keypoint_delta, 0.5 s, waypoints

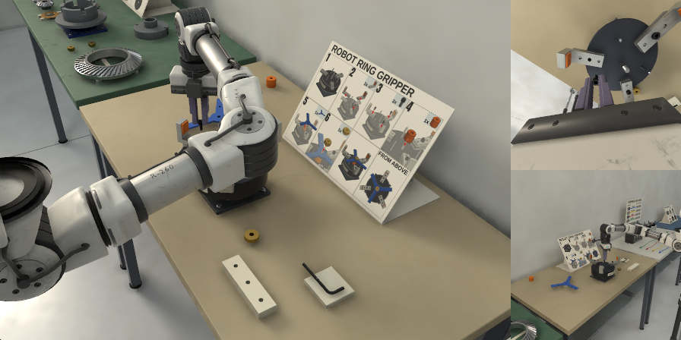R -124 602 987, 0 100 0, 99 0 -10, 12. Base. Camera 796, 0 61 80, 100 -1 0

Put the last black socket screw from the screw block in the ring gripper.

R491539523514500497491500509 B500500500
